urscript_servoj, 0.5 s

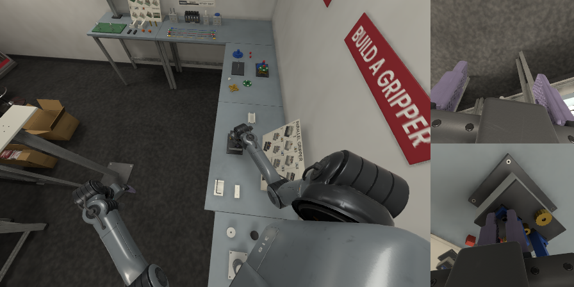R joints -4 4 31 87 -7 -79 -111, 367 -486 974, 6 -11 -99, 100 -4 7, 15. L joints 28 -4 -7 70 0 -99 7, 587 173 1116, 0 0 -100, 0 -100 0, 94. Torso joints 738. Base. Camera 200 -49 1851, 29 -35 -89, -77 -64 0
servoj([-0.0659, 0.0651, 0.5355, 1.5099, -0.1186, -1.3726, -1.9353]) # right
rq_move(215) # right
servoj([0.4971, -0.0632, -0.1168, 1.2297, 0.0044, -1.7307, 0.1284]) # left
rq_move(0) # left
set_torso([0.738])
set_base([0.000, 0.000, 0.0000])

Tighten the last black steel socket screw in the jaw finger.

servoj([-0.0650, 0.0612, 0.5405, 1.5040, -0.1131, -1.3611, -2.0490]) # right
rq_move(255) # right
servoj([0.4955, -0.0631, -0.1174, 1.2314, 0.0046, -1.7312, 0.1287]) # left
set_base([0.000, 0.000, -0.0001])
